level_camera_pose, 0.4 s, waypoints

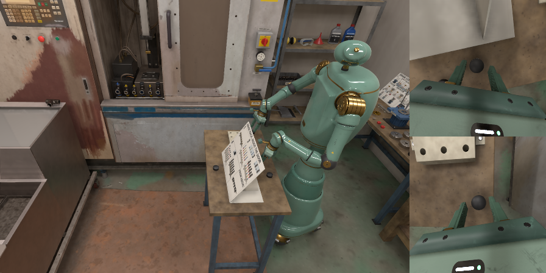R 408 1084 1547, -33 94 -8, -23 0 97, 50. L 406 1081 1195, -31 94 12, 37 0 93, 50. Base. Camera 1991, 2 61 80, 100 -3 0
R602771637467594492477500597050 L601770549469594512537500593050 B500500500

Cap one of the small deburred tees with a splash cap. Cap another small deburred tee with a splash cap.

R602779637467594492478500597050 L601779549468594513537500593050
